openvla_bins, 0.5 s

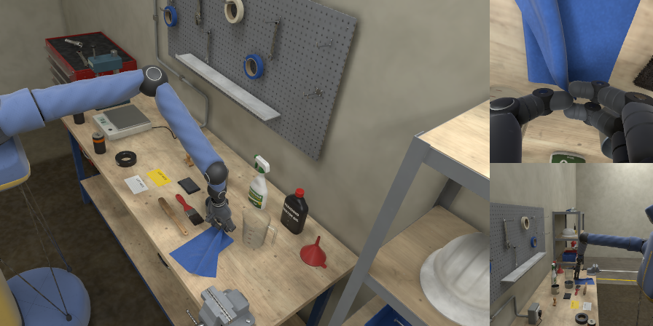R -100 283 1670, 3 69 73, -78 -44 45, 0, tips 0 -9 157, 15 6 159, -15 1 158. Camera 1298, 10 -79 -61

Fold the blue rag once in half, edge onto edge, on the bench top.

111 133 152 129 129 127 1 128 128 128 128 128 128 128 128 128
